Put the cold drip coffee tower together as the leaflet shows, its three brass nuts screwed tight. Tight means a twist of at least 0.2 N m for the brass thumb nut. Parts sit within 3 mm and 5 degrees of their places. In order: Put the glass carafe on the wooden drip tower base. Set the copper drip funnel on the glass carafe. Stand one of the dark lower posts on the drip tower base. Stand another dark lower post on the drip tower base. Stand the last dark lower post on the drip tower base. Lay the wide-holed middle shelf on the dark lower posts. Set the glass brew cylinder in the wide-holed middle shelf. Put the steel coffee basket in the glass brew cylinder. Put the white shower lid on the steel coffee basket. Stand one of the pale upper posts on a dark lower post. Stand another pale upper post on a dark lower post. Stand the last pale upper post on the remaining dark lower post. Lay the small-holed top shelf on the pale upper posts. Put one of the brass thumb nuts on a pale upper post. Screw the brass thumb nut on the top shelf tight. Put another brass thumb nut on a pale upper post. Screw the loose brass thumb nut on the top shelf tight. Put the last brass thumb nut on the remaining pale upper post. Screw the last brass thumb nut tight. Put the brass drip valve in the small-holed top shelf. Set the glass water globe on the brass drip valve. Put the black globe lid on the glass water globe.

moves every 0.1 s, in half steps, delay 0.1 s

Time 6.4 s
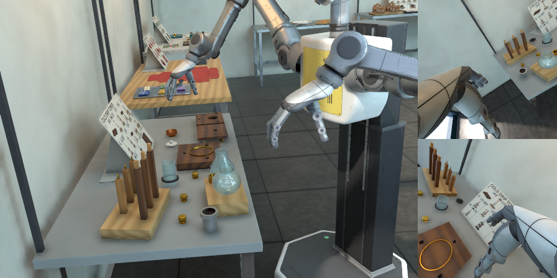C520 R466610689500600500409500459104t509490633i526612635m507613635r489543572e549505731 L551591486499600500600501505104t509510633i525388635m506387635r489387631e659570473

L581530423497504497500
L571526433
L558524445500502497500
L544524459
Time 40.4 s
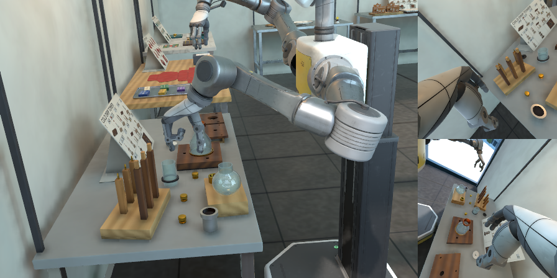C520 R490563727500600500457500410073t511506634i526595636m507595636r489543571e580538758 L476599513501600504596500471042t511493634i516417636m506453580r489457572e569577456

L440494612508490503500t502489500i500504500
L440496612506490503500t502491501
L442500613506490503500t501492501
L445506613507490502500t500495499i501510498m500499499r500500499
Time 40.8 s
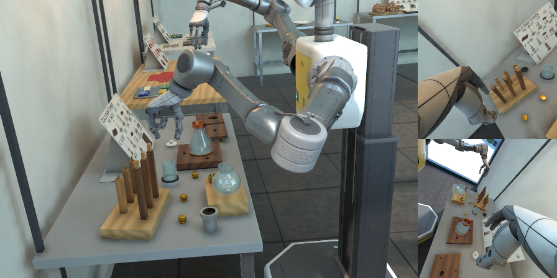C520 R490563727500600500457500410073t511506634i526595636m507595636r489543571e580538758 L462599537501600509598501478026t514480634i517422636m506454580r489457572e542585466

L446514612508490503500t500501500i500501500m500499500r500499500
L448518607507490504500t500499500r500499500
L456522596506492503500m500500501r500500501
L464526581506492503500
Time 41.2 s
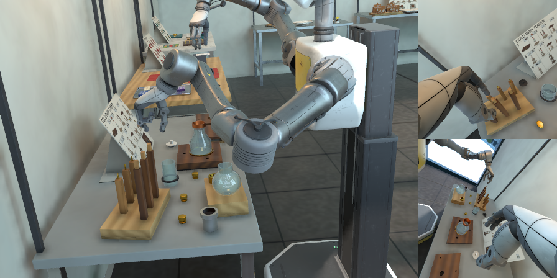C520 R489563727500600500457500410073t511506634i526595636m507595636r489543571e580538758 L450601561499599514599503485022t514477634i517425635m507453580r489456571e521592483

L474528560506492503500
L483528541504494502500
L492532521
L500534506
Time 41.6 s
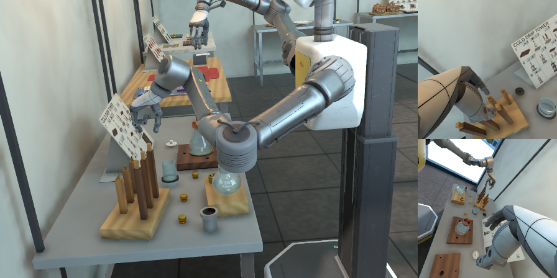C520 R489563728500600500457500410073t511506634i526595636m507595636r489543571e580538758 L443607575498599516600503491021t514475634i517424636m507453580r489457572e512597495

L503522500
L501506499501500501500
L501498499
hold
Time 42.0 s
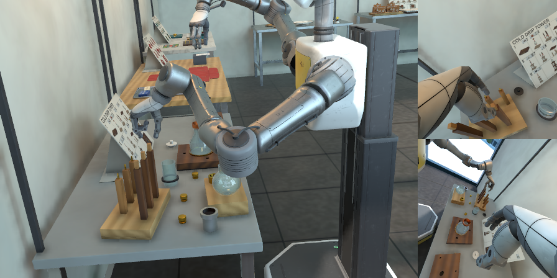C520 R490563727500600500457500410073t511506634i526595636m507595636r489543571e580538758 L443612576498599517600504491021t514475634i517424636m507453580r489457572e513600495

hold
hold
L502498496
L503498494
hold
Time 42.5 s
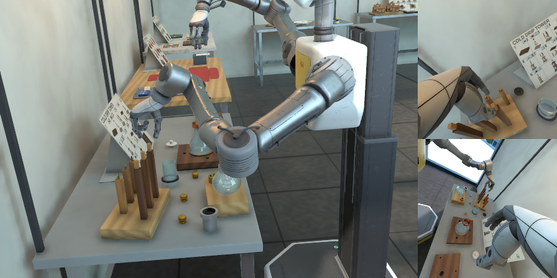C520 R490563727500600500457500410073t511506634i526595636m507595636r489543571e580538758 L443612576498599517600504491021t514475634i517424636m507453580r489457572e513600495

hold
L501498499
hold
L501508499
L503526500501498501500
L503540500
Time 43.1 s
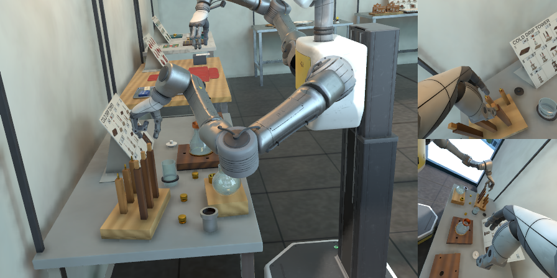C520 R490563727500600500457500410073t511506634i526595636m507595636r489543571e580538758 L443613575498599517600504491021t514475634i517424636m507453580r489457572e514600495

L501546499
L503544497
L503538497
L503530497
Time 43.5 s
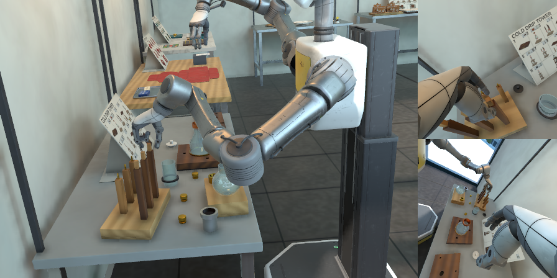C520 R489563727500600500457500410073t511506634i526595636m507595636r489543571e580538758 L443622576497598518600504492021t514475634i517424636m507453580r489457572e516606495

L501520499
L501512499
hold
hold
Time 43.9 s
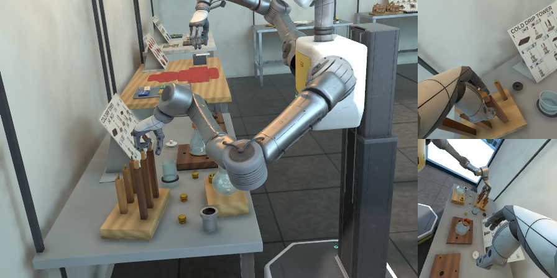C520 R490563727500600500457500410073t511506634i526595636m507595636r489543571e580538758 L443627576497598518600504492021t514475634i517424636m507453580r489457572e518609495

hold
L503502497t501495500i500504500
L503506497t501494500i499505500
Lt501494500i499506500
Lt501495500i500506500
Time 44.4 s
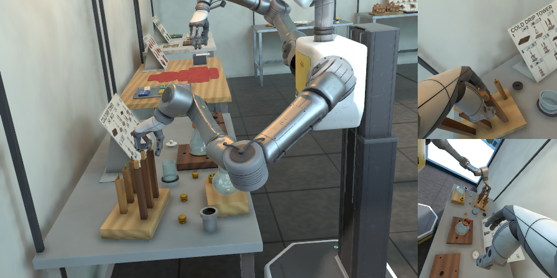C520 R490563727500600500457500410073t511506634i526595636m507595636r489543571e580538758 L443628575497598518600504492016t515472634i517427636m507453580r489457572e518610495

L501498499t501495500i501506500
Lt501495500i501507500
Lt501495500i501506500
Lt501494498i501507498r500500499
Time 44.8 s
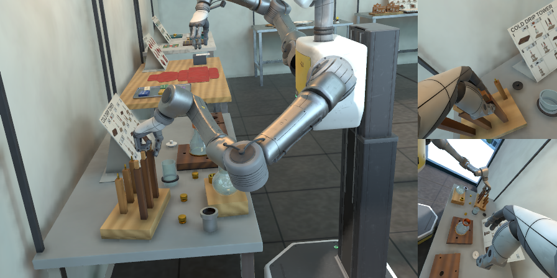C520 R490563727500600500457500410073t511506634i526595636m507595636r489543571e580538758 L443629575497598518600504492007t516467635i517433636m507453580r489457572e518610495

Lt501483494i502517493m500500497r500500497
Lt503474489i504526488
Lt503472489i505527488m500500496r500500497
Lt503472489m500500497r500500497
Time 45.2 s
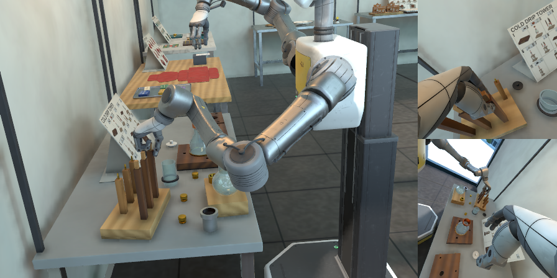C520 R489563727500600500457500410073t511506634i526595636m507595636r489543571e580538758 L443629575497598518600504492005t516465634i518435635m507453578r489456570e518610495

L501494499t503473489i501527487m500500497r500500497
L501488499t503472489i505527488m500500497r500500497
L503480497t503472489m500500497r500500497
L503474497t503472489m500500497r500499497
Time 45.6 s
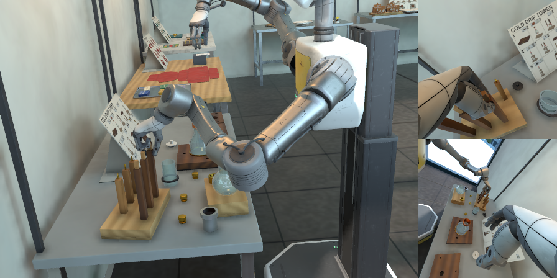C520 R490563727500600500457500410073t511506634i526595636m507595636r489543571e580538758 L442628576497598518600504492005t516465634i517435635m507453574r489456566e518610495

L503466497t503472489m500500497r500499497
L501460499t503472489m500500497r500499497
L501462499t503472489m500500497r500499498
L503470497t503472489m500499497
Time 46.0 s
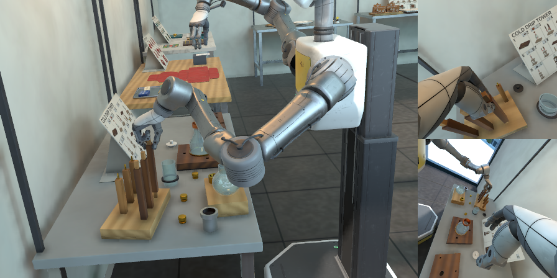C520 R490563727500600500457500410073t511506634i526595636m507595636r489543571e580538758 L443621576497598518600505492005t516465634i517435635m507452571r489455562e516606495

L503482497t503472489r500498499
Lt503472489
Lt503472489
Lt503472489
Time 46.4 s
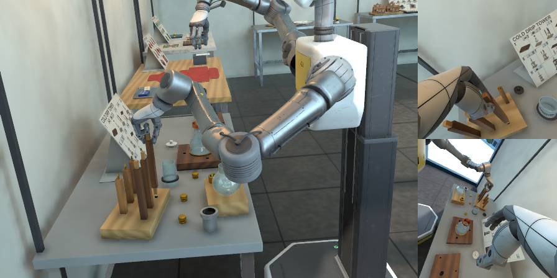C520 R490563727500600500457500410073t511506634i526595636m507595636r489543571e580538758 L443617575497598518600504492005t516465634i517435635m507451568r489453560e515604495

L501496501500502500500t503472489
L498486521500512500500t503472489
L496472545500526500500t503472489
L497462566500534500500t503472489
L496454581500538500500t503472489
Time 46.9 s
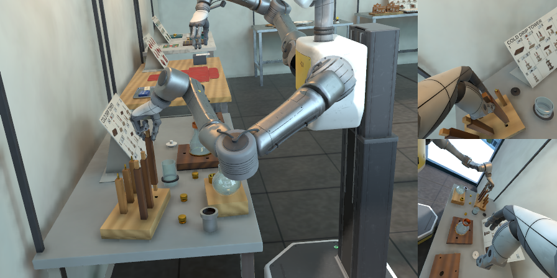C520 R490563727500600500457500410073t511506634i526595636m507595636r489543571e580538758 L442615580499598518598504482005t516465634i517435635m507451568r489453560e512602498

L496450595501544501500t503472489
L499448603501548501500t503472489
L503452610501552501500t503472489
L507458612501556501500t503472489
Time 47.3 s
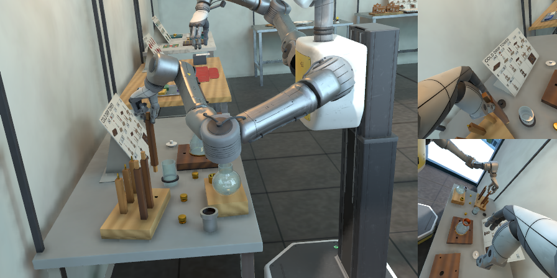C520 R489563727500600500457500410073t511506634i526595636m507595636r489543571e580538758 L441605601505599517588504452005t516465634i517435635m507451568r489453560e502594510

L514468614501560501500t503472489
L521478612501562501500t503472489
L529492613503564503500t503472489
L534504611503562503500t503472489
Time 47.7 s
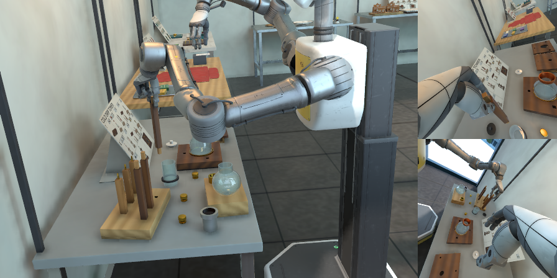C520 R489563727500600500457500410073t511506634i526595636m507595636r489543571e580538758 L444598625511599512559504419005t516465634i517435635m507451568r489453560e494586529

L538518610503556500500t503472489
L544528607503548500500t503472489
L545536603501538501500t503472489
L544540596501530501500t503472489
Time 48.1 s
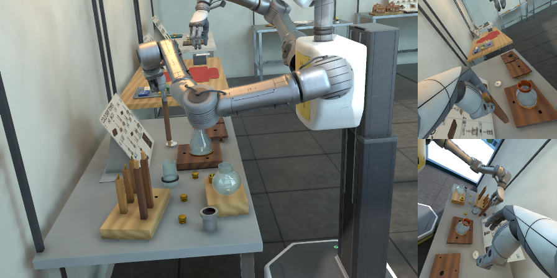C520 R489563728500600500457500410073t511506634i526595636m507595636r489543571e580538758 L452602649515599508520505402005t516465634i517435635m507451568r489453560e491584551

L542540582501516501500t503472489
L534538567501504501500t503472489
L526536547t503472489
L518534530t503472489e506512524
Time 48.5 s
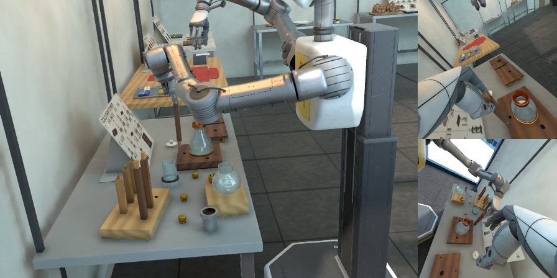C520 R490563728500600500457500410073t511506634i526595636m507595636r489543571e580538758 L460611668516599506506505400005t516465634i517435635m507451568r489453560e493587567

L510532513t503472489
L506530503t503472489
L504520499t503472489
Lt502472489
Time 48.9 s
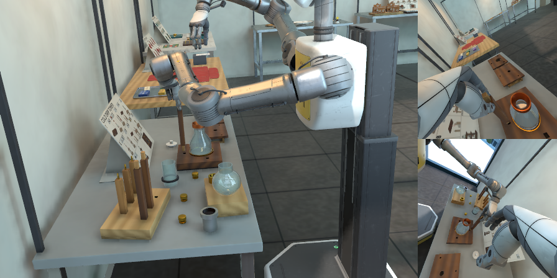C520 R490563727500600500457500410073t511506634i526595636m507595636r489543571e580537758 L462619673516599506506505400005t516465634i517435635m507451568r489453560e494590569

Lt502472489
Lt502472489
Lt502472488
L502502496t502472488
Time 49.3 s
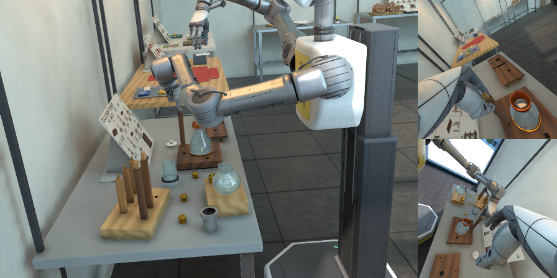C520 R490563727500600500457500410073t511506634i526595636m507595636r489543571e580537758 L462620673515599506506505400005t516465634i517435635m507451568r489453560e494591569

L503508494t502472489
L504510496t502472489
L503508497t502472489
L501510499t502472489
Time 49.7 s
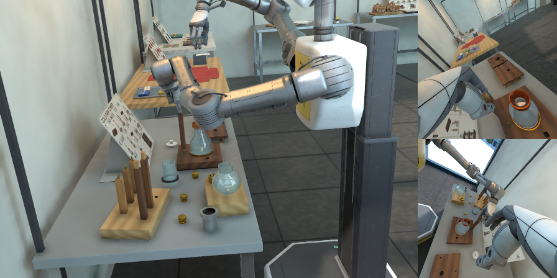C520 R490563727500600500457500410073t511506634i526595636m507595636r489543571e580537758 L462622672515599506506505400005t516465634i517435635m507451568r489453560e494592568

L501512499t502472489
Lt502472489
L503500497t502472489
Lt502472489
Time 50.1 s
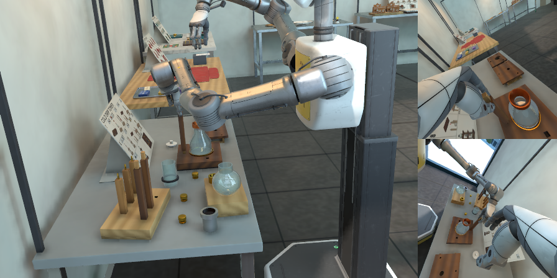C520 R490563727500600500457500410073t511506634i526595636m507595636r489543571e580537758 L462624672516599506506505400005t516465634i517435635m507451568r489453560e495593568

Lt502472489
L503498497t502472489
L501508499500496500500t502472489
L501518499499492499500t502472489
L501522499499492499500t502472489
L503520500500494500500t502472489
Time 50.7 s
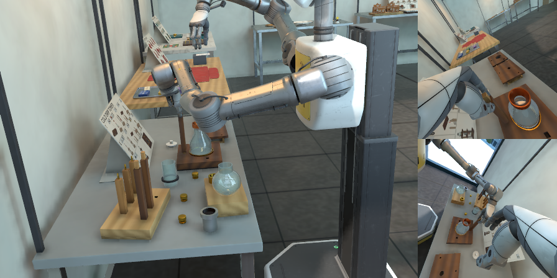C520 R490563727500600500457500410073t511506634i526595636m507595636r489543571e580537758 L462626672516599506509505401005t516465634i517435635m507451568r489453560e495595568

L501510499t502472489
L502510496t502472489
Lt502472489
Lt502472489
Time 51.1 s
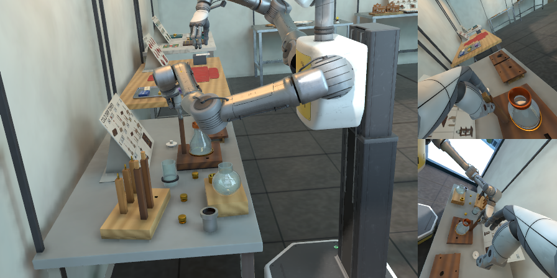C520 R490563727500600500457500410073t511506634i526595636m507595636r489543571e580537758 L462628673516599507512505401005t516465634i517435635m507451568r489453560e495596568

Lt501479493i504521492
L503506497t500493498i501507498
L503504497t500501500i499500500
L501504499i499500500
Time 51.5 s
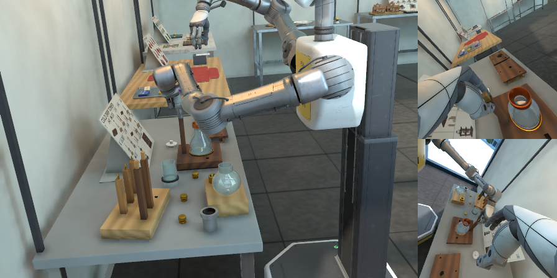C520 R490563727500600500457500410073t511506634i526595636m507595636r489543571e580538758 L462628673516599507512505401006t516465634i518435635m507451568r489453560e495596568

Li500499500
Lt500500499
L504492496t500502500i500497500
L503474497t499506500i499493499m500501503r500501503
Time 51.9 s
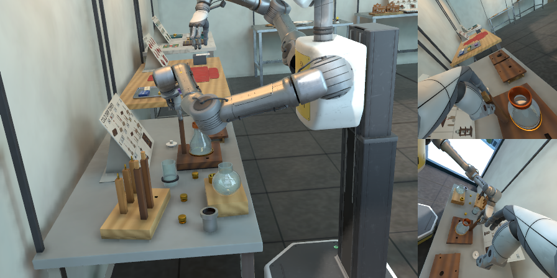C520 R489563728500600500457500410073t511506634i526595636m507595636r489543571e580537758 L462628673516599506512505401009t516467634i517433636m507451568r489453560e495596568

L502454496t498509500i499490499m500500505r500501505
L500440494500498500500t499506500i500493500m500501508r500501506
L500434489500496500500m500501507r500501506
L497438470500490500500m500499504r500501505
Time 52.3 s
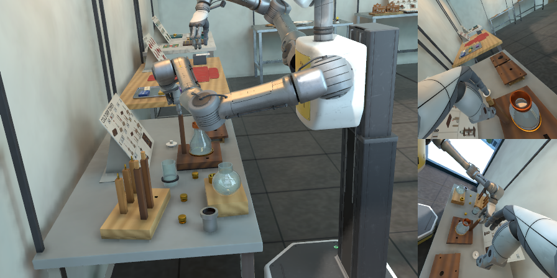C520 R490563727500600500457500410073t511506634i526595636m507595636r489543571e580537758 L462620672516599507512505401021t514475634i516424635m507452573r489454565e494592568

L490450446500482500500m500500502r500502504
L484458419500476500500m500500502
L479464399501474499500m500501503
L478470386501470499500m500500502r500500501
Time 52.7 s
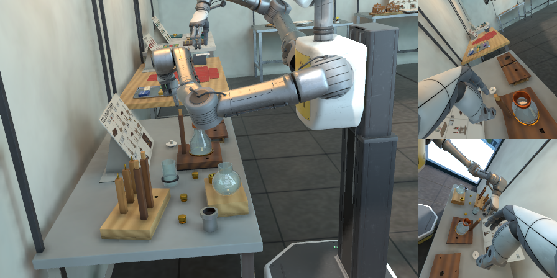C520 R490563728500600500457500410073t511506634i526595636m507595636r489543571e580537758 L459609662514599508525505403021t514475634i517423635m507453577r489456571e492589557

L478476378499468499500m500500502e507500397
L478480372499466499500
L480484371499464499500
L480486371499460499500
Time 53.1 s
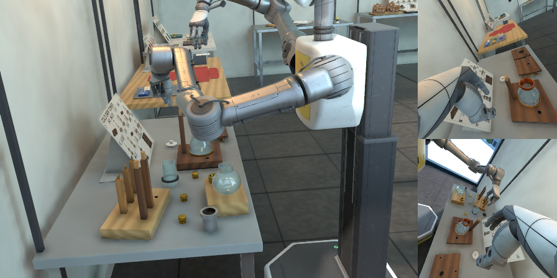C520 R489563727500600500457500410073t511506634i526595636m507595636r489543571e580536757 L454604636512598512547505412021t514475634i517423636m507453580r489456571e494590534

L481486369499458499500
L482486371499458499500
L484490369499456499500
L484494369499454499500
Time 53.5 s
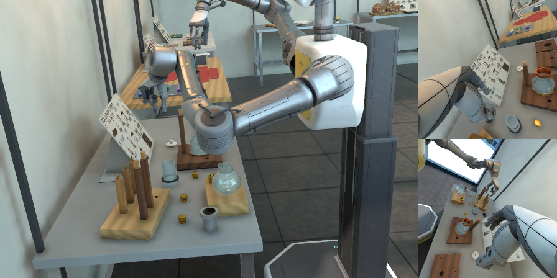C520 R489563727500600500457500410073t511506634i526595636m507595636r489543571e580537757 L449601609508598516572505430021t514475634i517423636m507453580r489456571e501591513

L484500369499454499500
L481506372499454499500
L482514376499456499500
L480520389499460499500
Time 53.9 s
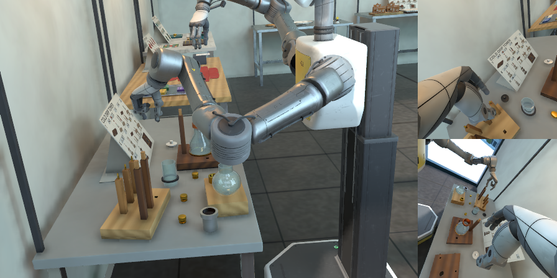C520 R490563727500600500457500410073t511506634i526595636m507595636r489543571e580537757 L445600581503598518591505459021t514475634i517423636m507453580r489456571e511592495

L484524405499464499500
L486528427499468499500
L491530450500474500500
L497534473499486501500
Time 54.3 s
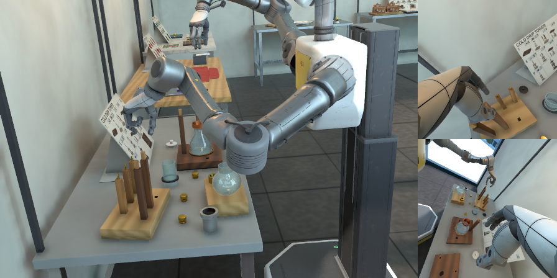C520 R490563727500600500457500410073t511506634i526595636m507595636r489543571e580537757 L441605561499598518599504485021t514475634i517423636m507453580r489456571e519594486

L500534489
L501522499
L501508499
hold
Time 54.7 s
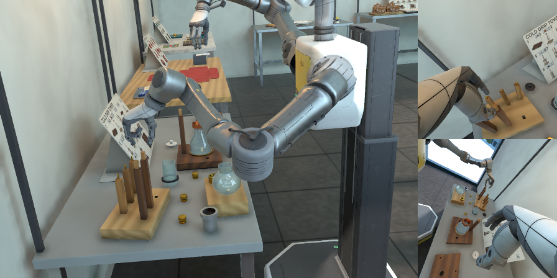C520 R489563727500600500457500410073t511506634i526595636m507595636r489543571e580537757 L440612558497598518600504491021t514475634i517423636m507453580r489456571e522598485

hold
L504516499499498499500
L504536499
L501546499
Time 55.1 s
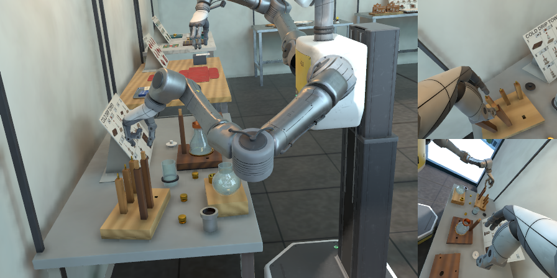C520 R490563727500600500457500410073t511506634i526595636m507595636r489543571e580537757 L440613558498599517600504492021t514475634i517423636m507453580r489456571e522599485

L501546499
L503540497
L503534497
L501526499
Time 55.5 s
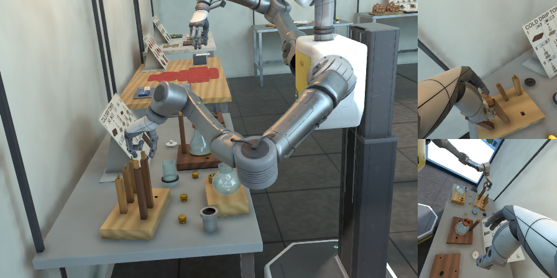C520 R489563727500600500457500410073t511506634i526595636m507595636r489543571e580537757 L440623558498599517600503492021t514475634i517423636m507453580r489456571e524604485

L501516499
L501508499
hold
hold
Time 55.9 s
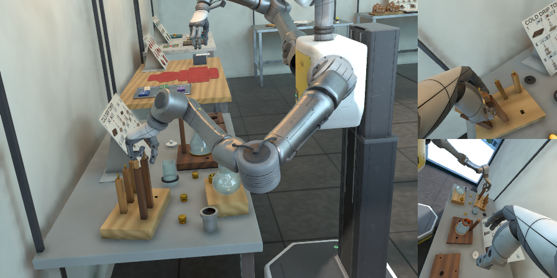C520 R489563727500600500457500410073t511506634i526595636m507595636r489543571e580537757 L440627558498599517600503492021t514475634i517423636m507453580r489456571e525607486

hold
L503500497t500497500i499503500
L503502497t501496500i500505500
L501502499i500505500
L501500499t500497501i500506500
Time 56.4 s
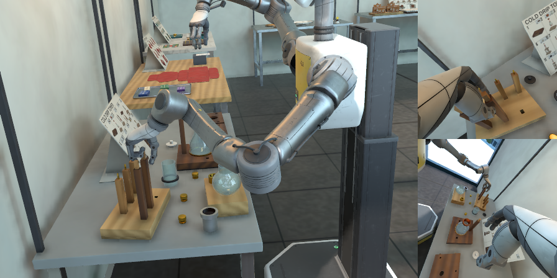C520 R490563727500600500457500410073t511506634i526595636m507595636r489543571e580537757 L440628558498599517600504492016t515472634i516426636m507453580r489456571e525607485

Lt501497501i500505500
Lt501496500i500506500
Lt501495500i500506500
Lt501494500i501506500
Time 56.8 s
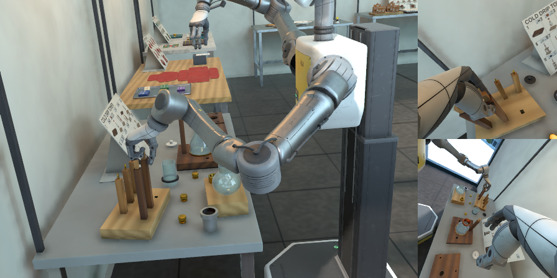C520 R490563727500600500457500410073t511506634i526595636m507595636r489543571e580537757 L440628558498599517600504492009t515469634i517433636m507453580r489456571e525607486

Lt500499500i500502500
Lt501490497i502511496m500500499r500500499
Lt502480492i504521491m500500496r500500497
Lt503471488i505528487
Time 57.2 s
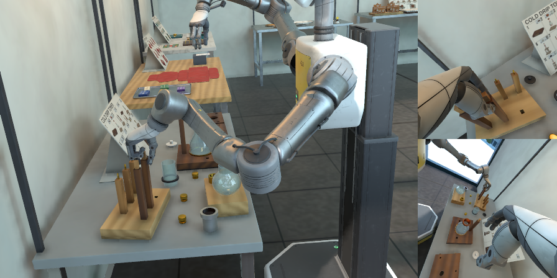C520 R490563727500600500457500410073t511506634i526595636m507595636r489543571e580537757 L440628558498599517600503492007t516467634i517436636m507453580r489456571e525607486

L501494499t503472489i504526488m500500496r500500497
L501490499t503472489i503526488m500500497r500500497
L503480497t503473490m500500497r500500497
L503472497t503473490i503527488m500500497r500500497
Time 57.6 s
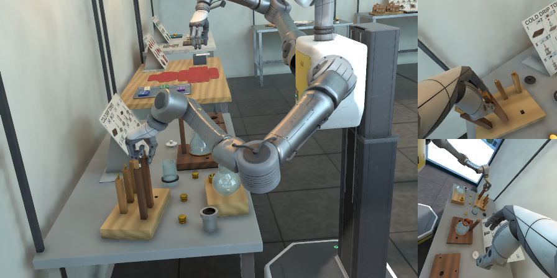C520 R489563727500600500457500410073t511506634i526595636m507595636r489543571e580537757 L440627558498599517600503492005t516466634i519436635m507453575r489456567e525607486

L501466499t503473490m500500497r500499497e489476497
L501462499t503472489m500500497r500499497
L501462499t503472489m500500497r500499497
L503470497t503472489m500500497r500499497
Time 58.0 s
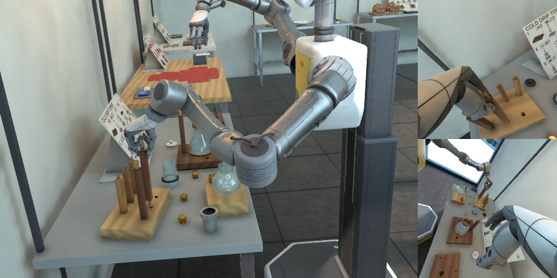C520 R489563727500600500457500410073t511506634i526595636m507595636r489543571e580538758 L440620558498599517600504492005t516466634i517436635m507453571r489455563e523602485

L503482497t503472489m500499497
Lt503472489r500499499
Lt503472489
Lt503472489
L503496503t503472489
